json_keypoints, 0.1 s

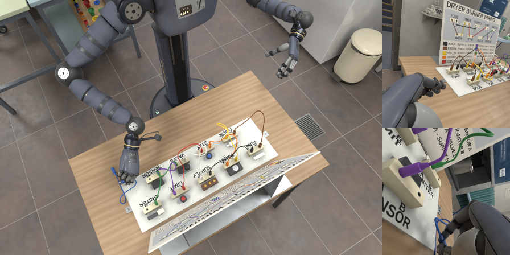R 495 -528 37, 6 -59 -80, 95 -22 24, 0, tips 14 36 124, 16 58 126, 6 45 63, -10 43 56, -22 42 51. L 399 237 140, -16 -79 -59, -96 25 -9, 96, tips 15 12 123, 21 -106 124, 4 -106 125, -13 -107 122, -28 -104 102. Camera 941 -442 1131, -42 20 -89, 51 86 -4
{"right": {"points": [487.0, -456.9, 133.0, 485.0, -525.9, 34.3, 504.3, -530.4, 39.1], "thumb": [13.8, 36.1, 123.7], "index": [15.9, 58.5, 125.6], "middle": [6.2, 44.6, 62.9], "ring": [-10.1, 43.0, 56.3], "little": [-22.1, 42.0, 51.3]}, "left": {"points": [418.1, 331.7, 211.1, 343.5, 251.2, 135.4, 455.3, 221.9, 145.3], "thumb": [15.0, 12.0, 123.1], "index": [21.1, -105.7, 124.2], "middle": [4.0, -106.2, 125.3], "ring": [-12.5, -106.9, 121.5], "little": [-28.1, -104.4, 102.2]}}

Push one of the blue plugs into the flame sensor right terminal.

{"right": {"points": [485.7, -461.2, 139.7, 485.6, -525.1, 37.6, 504.3, -530.0, 42.6], "thumb": [15.2, 44.0, 121.5], "index": [17.1, 50.5, 122.4], "middle": [6.1, 44.6, 63.5], "ring": [-10.1, 43.1, 55.9], "little": [-21.5, 41.3, 52.2]}, "left": {"points": [417.8, 331.7, 211.1, 343.4, 251.2, 135.3, 455.2, 221.9, 145.5]}}
